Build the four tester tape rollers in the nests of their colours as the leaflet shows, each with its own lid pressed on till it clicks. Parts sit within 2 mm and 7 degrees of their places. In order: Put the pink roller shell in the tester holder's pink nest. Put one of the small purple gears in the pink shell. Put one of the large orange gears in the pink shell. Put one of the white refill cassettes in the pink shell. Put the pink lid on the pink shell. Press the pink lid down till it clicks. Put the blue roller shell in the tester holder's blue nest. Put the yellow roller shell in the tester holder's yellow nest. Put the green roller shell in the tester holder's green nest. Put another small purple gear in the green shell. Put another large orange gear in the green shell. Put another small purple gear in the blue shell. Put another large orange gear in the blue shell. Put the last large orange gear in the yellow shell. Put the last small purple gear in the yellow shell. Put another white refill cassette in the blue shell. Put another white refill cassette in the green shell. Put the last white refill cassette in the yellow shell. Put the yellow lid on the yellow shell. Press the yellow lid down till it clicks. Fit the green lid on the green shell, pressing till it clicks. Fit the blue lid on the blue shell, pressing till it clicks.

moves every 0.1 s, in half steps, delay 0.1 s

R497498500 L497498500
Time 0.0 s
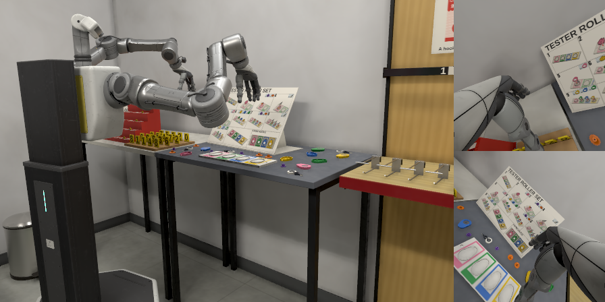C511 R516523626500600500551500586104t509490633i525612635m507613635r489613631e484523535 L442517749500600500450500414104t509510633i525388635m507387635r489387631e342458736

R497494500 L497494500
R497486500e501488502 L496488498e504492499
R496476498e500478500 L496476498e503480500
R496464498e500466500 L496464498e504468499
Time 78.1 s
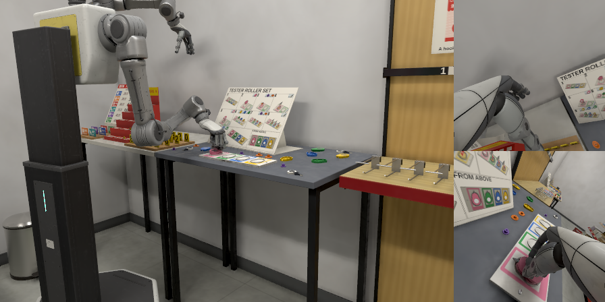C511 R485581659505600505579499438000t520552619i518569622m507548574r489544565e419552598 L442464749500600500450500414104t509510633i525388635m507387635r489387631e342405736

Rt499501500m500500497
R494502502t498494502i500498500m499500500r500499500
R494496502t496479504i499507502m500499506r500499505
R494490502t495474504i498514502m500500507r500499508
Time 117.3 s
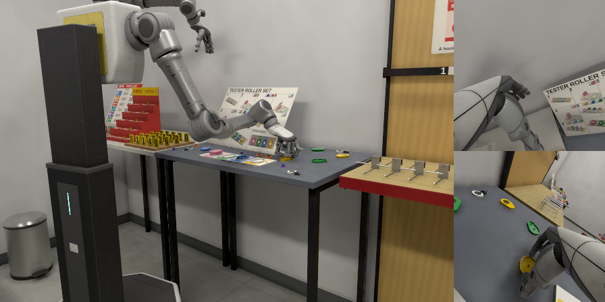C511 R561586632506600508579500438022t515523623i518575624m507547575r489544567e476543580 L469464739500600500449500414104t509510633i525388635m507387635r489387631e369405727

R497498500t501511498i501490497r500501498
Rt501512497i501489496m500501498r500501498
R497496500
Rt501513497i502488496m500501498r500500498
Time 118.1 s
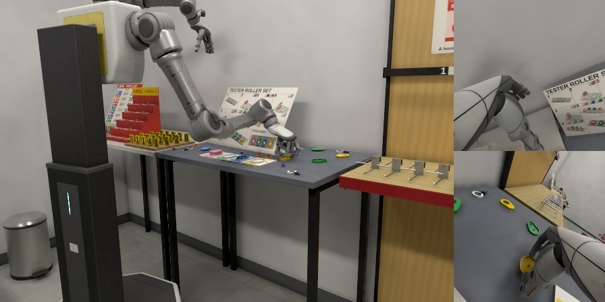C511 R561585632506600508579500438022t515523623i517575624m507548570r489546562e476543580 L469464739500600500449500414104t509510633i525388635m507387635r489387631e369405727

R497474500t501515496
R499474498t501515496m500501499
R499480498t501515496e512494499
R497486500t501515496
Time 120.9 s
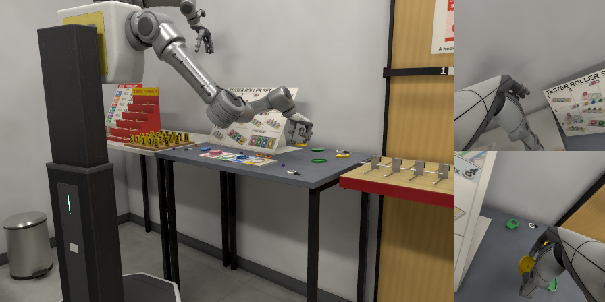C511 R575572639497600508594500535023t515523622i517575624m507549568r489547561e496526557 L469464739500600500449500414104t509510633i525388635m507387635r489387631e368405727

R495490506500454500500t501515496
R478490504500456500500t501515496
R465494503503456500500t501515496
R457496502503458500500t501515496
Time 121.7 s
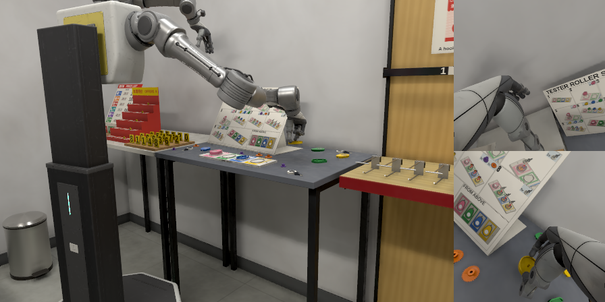C511 R566570641493600505555500583023t515523622i517575624m507549568r489547561e505510546 L469464739500600500449500414104t509510633i525388635m507387635r489387631e368405727

Rt501515496e510488503
R497496500t501515496
Rt501515496
Rt501515496
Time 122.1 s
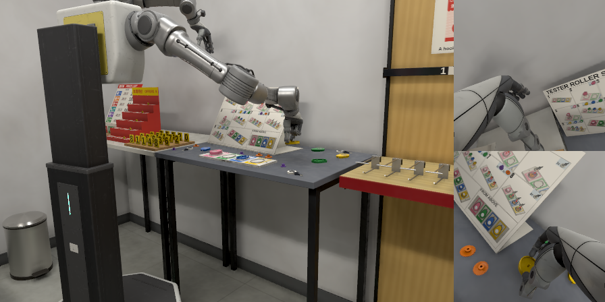C511 R564570641492600505549500587023t515523622i517575624m507549568r489547561e506507544 L469464739500600500449500414104t509510633i525388635m507387635r489387631e368405727

R487496499500490500500t501515496
R471496501500474500500t501515496
R458496500500464500500t501515496
R454496501500460500500t501515496
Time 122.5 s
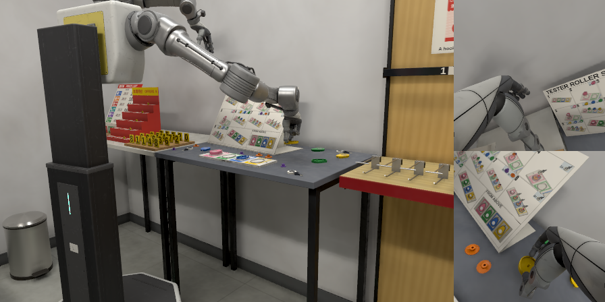C511 R562570641491600504542500591023t515523622i517575624m507549568r489547561e507505544 L469464739500600500449500414104t509510633i525388635m507387635r489387631e368405727

R452494502500458500500t501515496
R452494502500458500500t501515496
R452496502501458502500t501515496
R452496502500458503500t501515496i503485494
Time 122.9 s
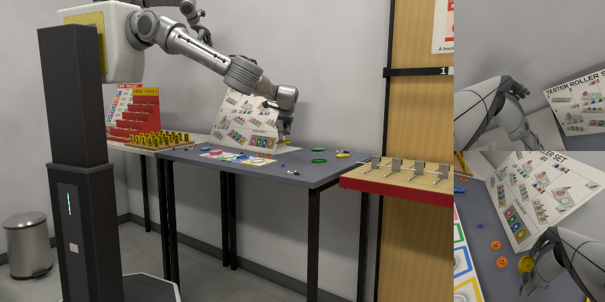C511 R553570641491600501515500599023t515523622i517575624m507549568r489547561e510499543 L469464739500600500449500414104t509510633i525388635m507387635r489387631e368405727

R453496497500456503500t501515496
R452498488498456501500t501515496
R453502472501454502500t501515496
R452506458500452503500t501515496
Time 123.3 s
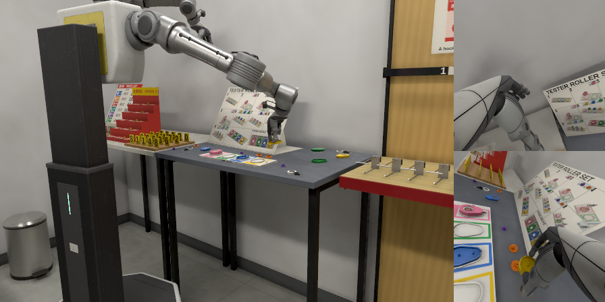C511 R543570640491600498484500599023t515523622i518575624m507549568r489547561e512496543 L469464740500600500449500414104t509510633i525388635m507387635r489387631e368405727

R453510445500452503500t501515496
R453512438498450504500t501515496
R455514434498450504500t501515496
R456516433498450504500t502515496
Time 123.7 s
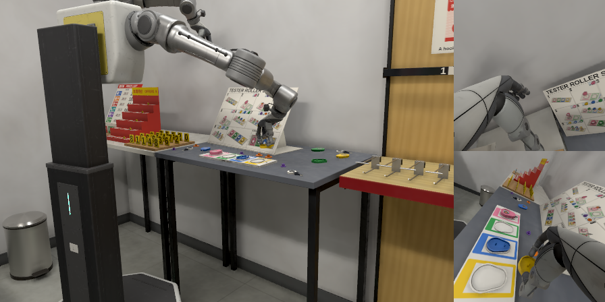C511 R534572630491600495452500588023t515523622i518575624m507549568r489547561e512494541 L469464739500600500449500414104t509510633i525388635m507387635r489387631e368405727

R459518440497454502500t502515496
R465520449497462502500t502515496
R473522463498472501500
R484524477498484501500
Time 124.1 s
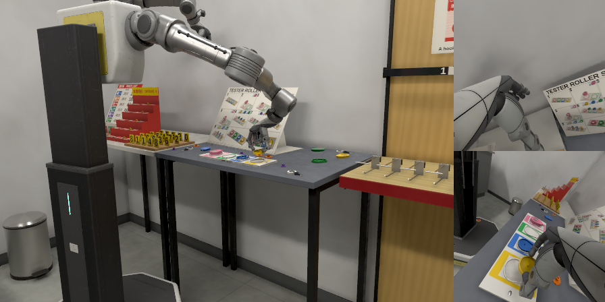C511 R527576618492599492427500568023t515523622i518575624m507549568r489547561e511493538 L469464739500600500449500414104t509510633i525388635m507387635r489387631e368405727

R490520490498492501500
R495514496
R496508498
hold
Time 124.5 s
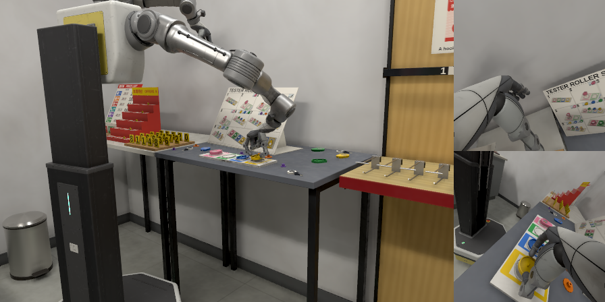C511 R525581615492599491422500562023t515523622i518575624m507549568r489547561e510495539 L469464739500600500449500414104t509510633i525388635m507387635r489387631e368405727

hold
hold
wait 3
R500500500
R500504500
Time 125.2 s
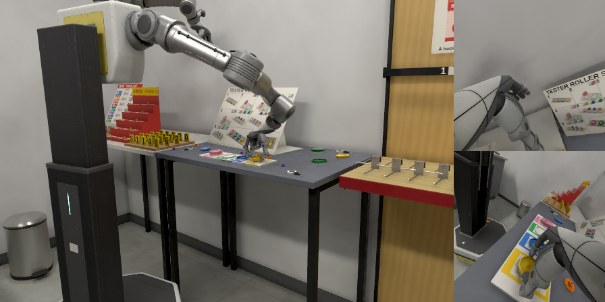C511 R525581615492599490422500562023t515523622i518575624m507549568r489547561e510496539 L469464739500600500449500414104t509510633i525388635m507387635r489387631e368405727

R497508500
R496508498
R497506500
R497504500
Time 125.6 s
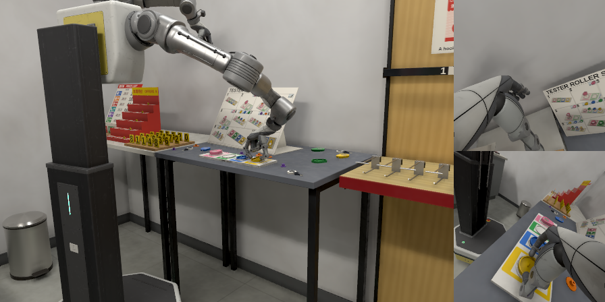C511 R525583615492599491422500562023t515523622i518575624m507549568r489547561e510497539 L469464739500600500449500414104t509510633i525388635m507387635r489387631e368405727

hold
hold
hold
R498502501
hold
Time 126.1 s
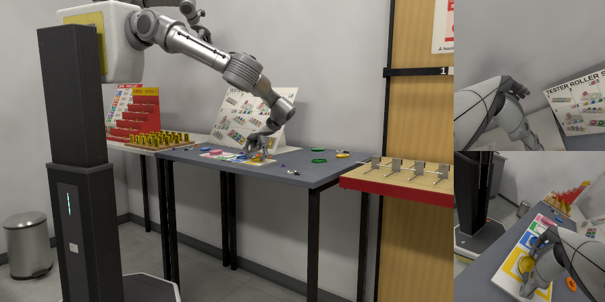C511 R525583615492599491422500562023t515523622i518574623m507549568r489547561e510497540 L469464739500600500449500414104t509510633i525388635m507387635r489387631e369405727

hold
R496502501
R494502499
hold
R496500495
Rt504516497i501487496
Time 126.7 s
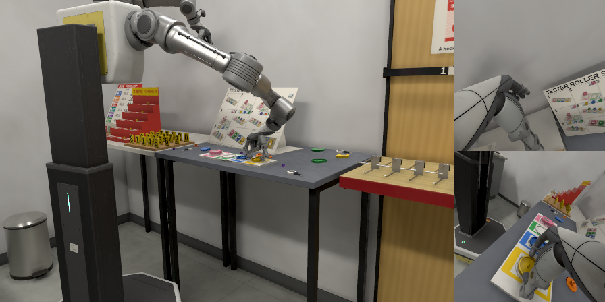C511 R525583615492599491422500562023t515522622i519574623m507549568r489547561e510497540 L469464739500600500449500414104t509510633i525388635m507387635r489387631e369405727

R499500496
R500500497
R502500499
R501500502
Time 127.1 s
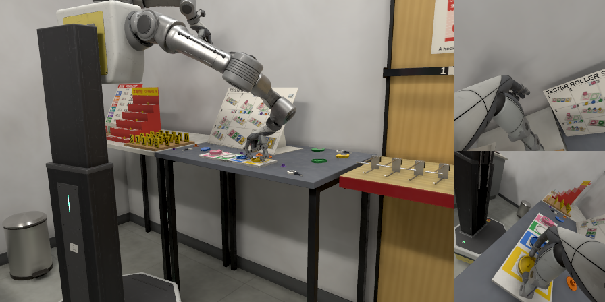C511 R525583614492599491422500562023t515523623i518575624m507549568r489547561e510497539 L469464739500600500449500414104t509510633i525388635m507387635r489387631e368405727

R500500503
R498500504
R497500502
R496500501
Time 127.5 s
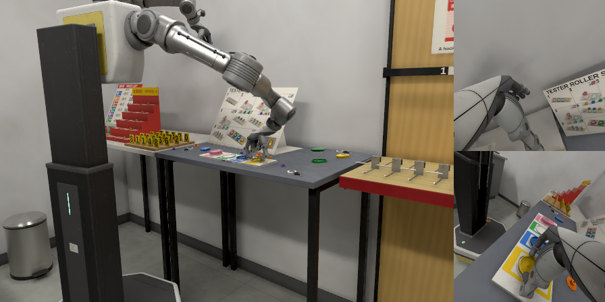C511 R525583615492599490422500563023t515523623i518575624m507549568r489547561e510497540 L469464739500600500449500414104t509510633i525388635m507387635r489387631e369405727

hold
R497502500
hold
hold
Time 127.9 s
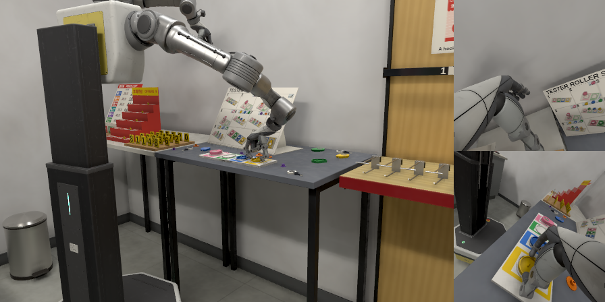C511 R525583615492599490422500563023t515523623i518575624m507549568r489547561e510497539 L469464739500600500449500414104t509510633i525388635m507387635r489387631e368405727

hold
Rt503511497i501489496
Rt501504499i500496499
Rt500499500i500501500
hold
R497500500t500499500i500502500
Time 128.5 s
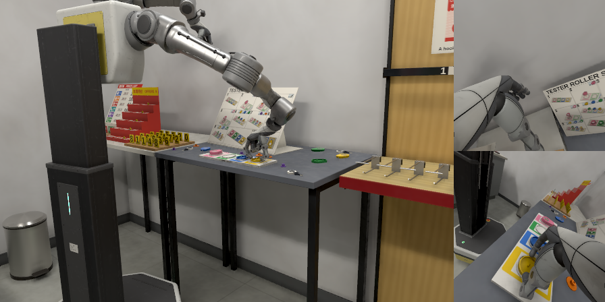C511 R525584615492599491422500562023t515522623i517575624m507549568r489547561e510497540 L469464739500600500449500414104t509510633i525388635m507387635r489387631e368405727

R497498500t500498500i500502500
Rt500496500i500504500
Rt499494503i499508501m500499503r500499503
Ri499508502m500498507r500498506
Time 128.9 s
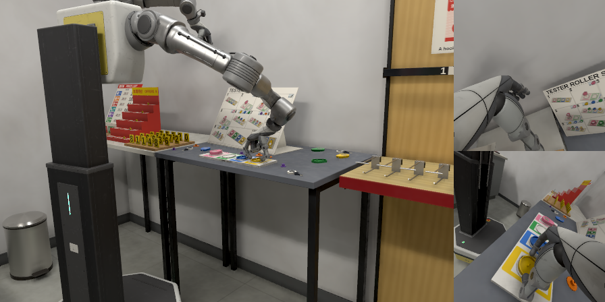C511 R525584615492599490422500562028t515519623i517578624m507549568r489547561e509497540 L469464739500600500449500414104t509510633i525388635m507387635r489387631e368405727

Rt499498501i499505501m500498508r500497507
Rm500499508r500498506
Rt500501499r500499504
Rm500500503r500500503
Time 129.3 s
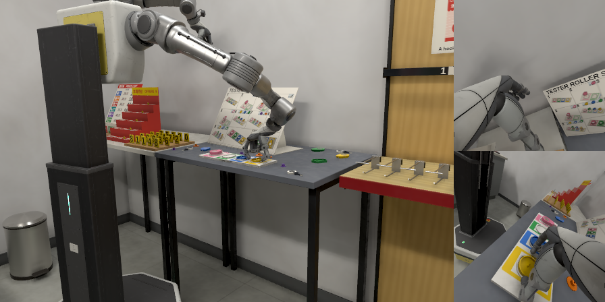C511 R525584615492599490422500562033t514516625i516585625m507547578r489543569e509497540 L469464739500600500449500414104t509510633i525388635m507387635r489387631e368405727

R497494500
R497492500m500500501
R497486500
R498482501
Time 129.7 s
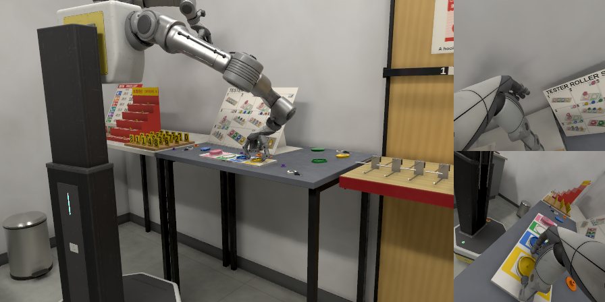C511 R525583615492599490422500562033t514517624i516585625m507547580r489543571e510497539 L469464739500600500449500414104t509510633i525388635m507387635r489387631e368405727

R501474504
R505472506
R506474508
R504478509
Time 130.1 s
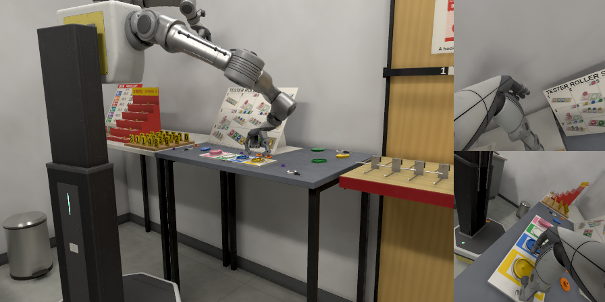C511 R526578616492599490422500562033t514517624i516585625m507547580r489543571e511495539 L469464739500600500449500414104t509510633i525388635m507387635r489387631e368405727

R502486506
R500492503
hold
hold
hold
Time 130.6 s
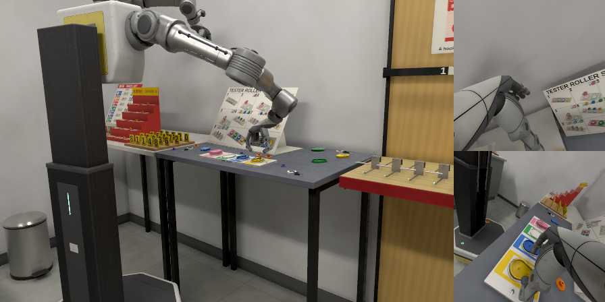C511 R527576617492599490422500562033t514517624i516585625m507547580r489543571e512494540 L469464739500600500449500414104t509510633i525388635m507387635r489387631e368405727

R507496500502504499500
R522492499502508499500
R546486499500516497500
R568482498502524496500
R592480498504534495500
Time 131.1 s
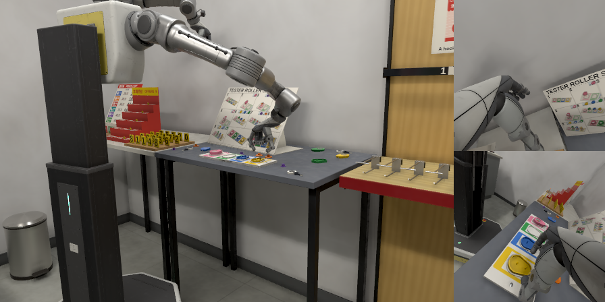C511 R532575617492599491426500567033t514517624i516585625m507547580r489543571e512493540 L469464739500600500449500414104t509510633i525388635m507387635r489387631e368405727

R608482496504538495500
R615486496504540495500
R616492497503542493500
R615500498503542493500
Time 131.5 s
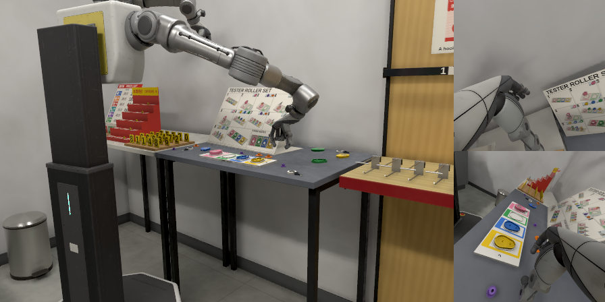C511 R554572617493600496445500584033t514517624i516585625m507547580r489543571e514493544 L469464739500600500449500414104t509510633i525388635m507387635r489387631e368405727

R615504498503542490500
R615512498503540490500
R609518498500538490500
R590524499500532493500
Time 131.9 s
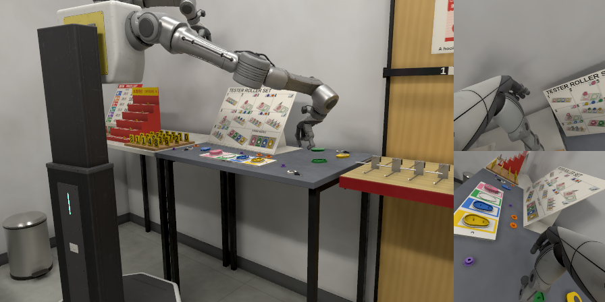C511 R578573617496600500472499596033t514517624i516585625m507547580r489543571e517496555 L469464739500600500449500414104t509510633i525388635m507387635r489387631e368405727

R568526498500524493500
R539524499498516494500
R517520500
R504514499
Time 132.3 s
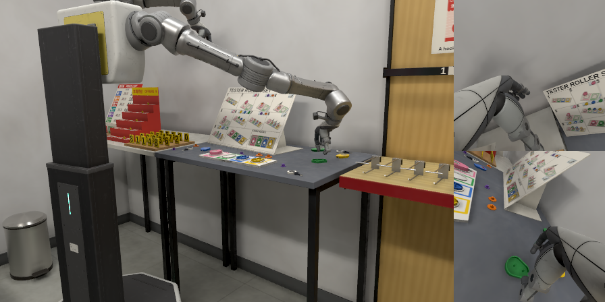C511 R593579617498600501490499599033t514517624i516585625m507547580r489543571e521498571 L469464740500600500449500414104t509510633i525388635m507387635r489387631e368405727

R497508500
R494502499499502498500
R494498499
hold
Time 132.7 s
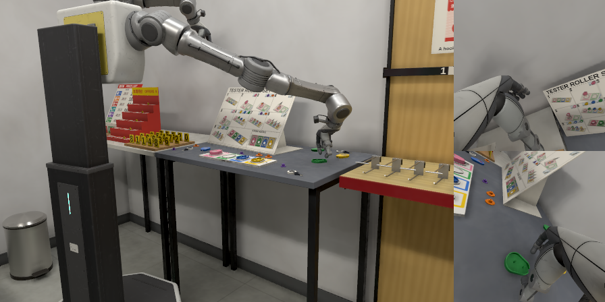C511 R595582617500600500491500600033t514517624i516585625m507547580r489543571e522498576 L469464739500600500449500414104t509510633i525388635m507387635r489387631e368405727

hold
hold
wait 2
R492494499
hold
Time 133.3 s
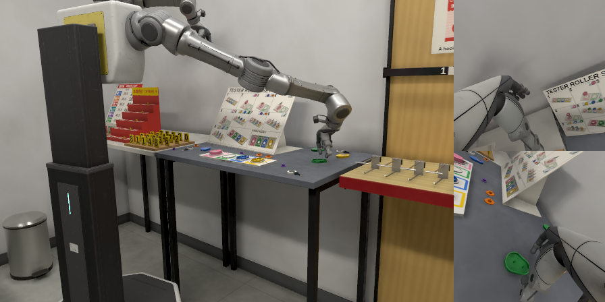C511 R595582617500600500491500600033t514517624i516585625m507547580r489543571e521498575 L469464739500600500449500414104t509510633i525388635m507387635r489387631e368405727

R492494499
hold
hold
R482502498
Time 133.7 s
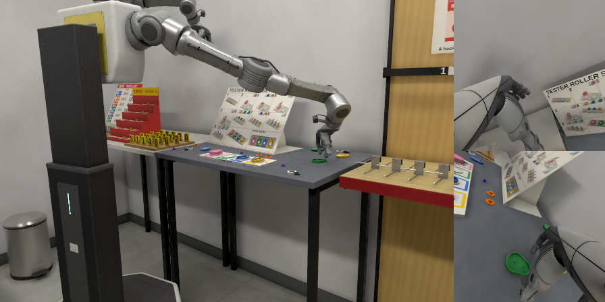C511 R594582617500600500491500600033t514517624i516585625m507547580r489543571e521499574 L469464739500600500449500414104t509510633i525388635m507387635r489387631e368405727

R469508498
R461514494
R462514495e486510463
R473514497
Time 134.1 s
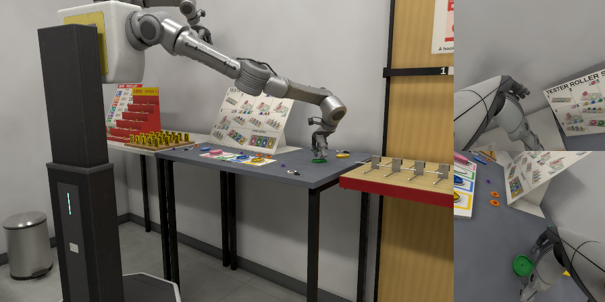C511 R589584616500600499491501600033t514517624i516585625m507547580r489543571e518501566 L469464739500600500449500414104t509510633i525388635m507387635r489387631e368405727

R487510499
hold
hold
R497496500
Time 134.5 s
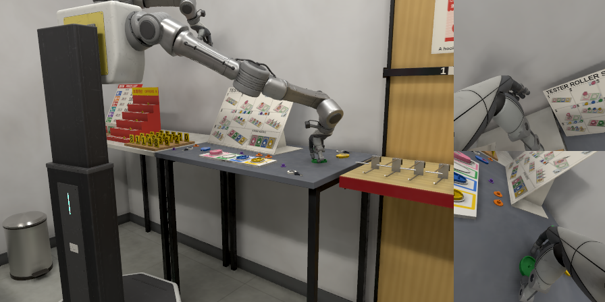C511 R587586616500600500491500600033t514517624i516585625m507547580r489543571e517502563 L469464740500600500450500414104t509510633i525388635m507387635r489387631e368405727

hold
Rt500501499i500498499
Rt501505498i501494498
hold
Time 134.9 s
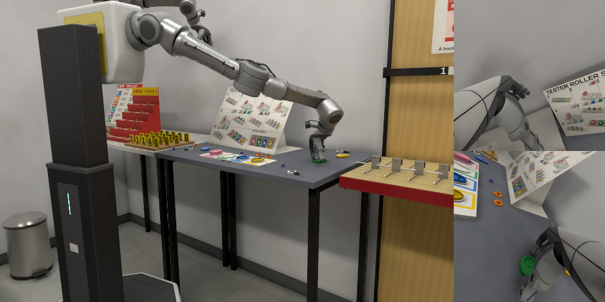C511 R587586616500600500491500600032t514517624i516584624m507547580r489543571e517502563 L469464739500600500449500414104t509510633i525388635m507387635r489387631e368405727

hold
Ri500495500
Rt500501500
Rt500502500i500496500
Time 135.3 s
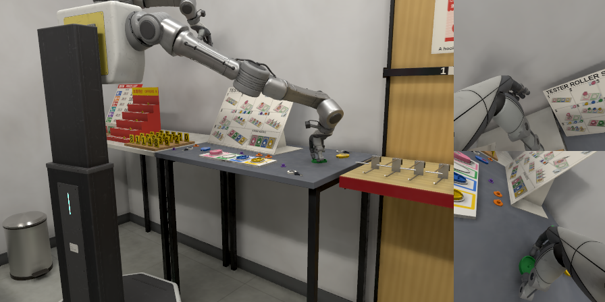C511 R587586616500600500491500600024t515521622i517577623m507547580r489543571e517502563 L469464739500600500449500414104t509510633i525388635m507387635r489387631e368405727

Rt501503500i501495500
Rt500499500i500498500
Rt500505499i500496499m500500499
Rm500500497r500500498
Rt501507499i501496499r500500497
